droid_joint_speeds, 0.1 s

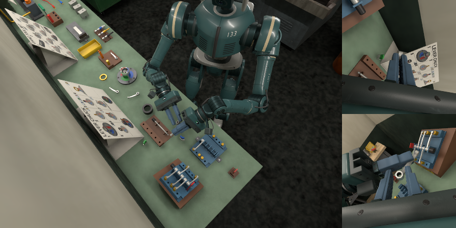R joints 36 22 -21 116 -135 61 32, 553 -64 238, 71 65 -26, 48 -72 -50, 24. L joints 54 9 -38 93 -137 65 66, 599 -54 225, 60 -66 -45, -7 -60 80, 4. Torso joints 435. Base. Camera 888 92 1062, -39 -21 -90, -33 94 -7

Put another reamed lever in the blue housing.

[-0.04, 0.07, 0.06, 0.11, 0.05, 0.04, 0.02, 0.72, 0.00, 0.00, 0.00, 0.00, 0.00, 0.00, 0.00, 1.00, 0.000, 0.000, 0.000, 0.00]
